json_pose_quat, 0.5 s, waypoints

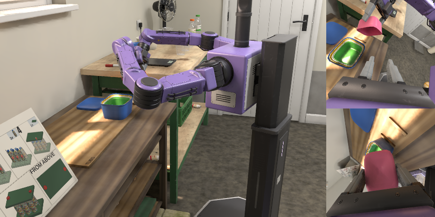R 631 14 955, -6 67 -74, -41 -69 -59, 83. L 472 181 1018, 25 -75 -62, -84 -48 25, 37. Base. Camera -513 1414 1411, 53 -77 -35, -83 -56 -1
{"right": {"position": [0.631, 0.014, 0.955], "rotation": [0.344, -0.915, 0.185, 0.101], "gripper": 0.083}, "left": {"position": [0.472, 0.181, 1.018], "rotation": [0.310, 0.804, -0.403, 0.309], "gripper": 0.037}, "base": [0.000, 0.000, 0.000]}

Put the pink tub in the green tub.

{"right": {"position": [0.568, 0.030, 0.985], "rotation": [0.433, -0.740, 0.401, 0.324], "gripper": 0.079}, "left": {"position": [0.487, 0.151, 1.036], "rotation": [0.419, 0.645, -0.496, 0.403]}}
